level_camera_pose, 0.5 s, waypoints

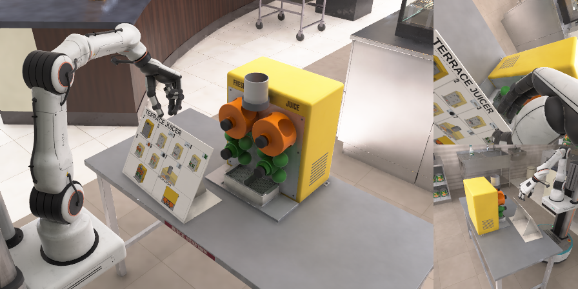R -193 786 1391, 15 88 -46, 70 24 68, 32, tips 21 40 177, 34 93 178, 9 93 178, -14 57 93, -30 55 85. Base. Camera 1135, -1 56 83, 100 1 0
R452696598515588454570524568032t500500500i500500500m500500500r500500500l500500500 B500500500

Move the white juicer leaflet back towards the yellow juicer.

R451696597514587453570525567032l500500499
